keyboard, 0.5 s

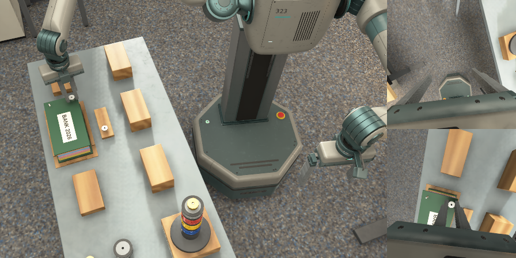R -390 1105 843, 0 100 0, 89 0 45, 19. L 399 960 472, 0 100 0, -99 0 -12, 128. Base. Camera 1986, 3 84 54, 100 -4 0

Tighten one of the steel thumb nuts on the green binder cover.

R> f1 e57 x7
